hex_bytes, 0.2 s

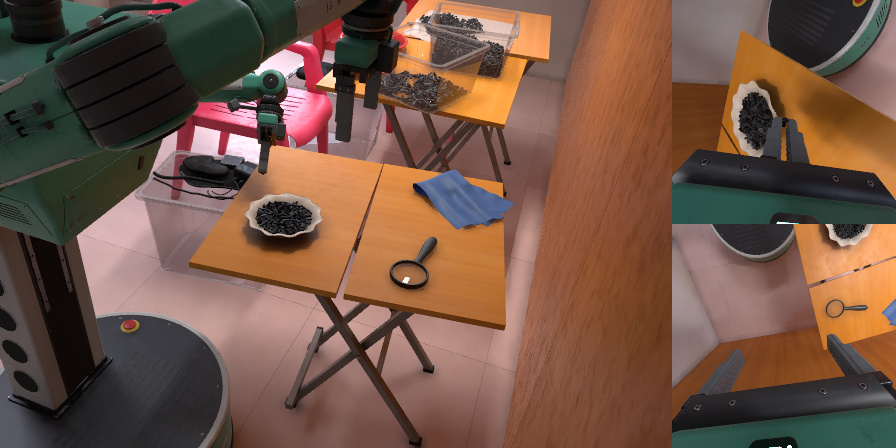R 55 376 794, 0 100 0, 36 0 93, 110. L -133 755 1270, -6 71 -70, -5 70 71, 7. Camera 1453, 4 58 81, 100 -6 0

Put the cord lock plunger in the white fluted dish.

8007FF8008008008000006AF74A88568A84B86BFFF
